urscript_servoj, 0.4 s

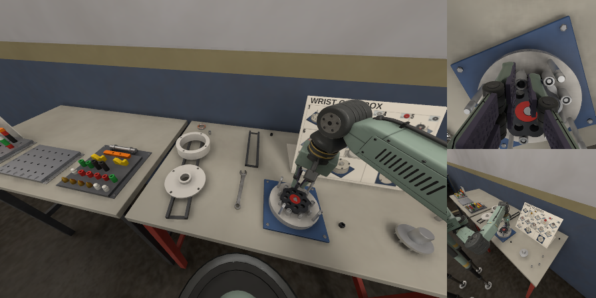R joints 93 107 -73 124 111 -90 57, 575 -165 81, 9 0 -100, -38 -92 -4, 12. Torso joints 612. Base. Head 12 42. Camera 237 17 488, 73 15 -67, 21 -98 0
servoj([1.6249, 1.8704, -1.2681, 2.1667, 1.9412, -1.5685, 0.9937])
rq_move(229)
set_torso([0.612])
set_base([0.000, 0.000, 0.0000])
set_head([0.2101, 0.7347])

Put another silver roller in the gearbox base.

servoj([1.6162, 1.8618, -1.2907, 2.1694, 1.9254, -1.5623, 0.9974])
rq_move(254)
set_base([0.000, 0.000, 0.0001])
set_head([0.2120, 0.7350])
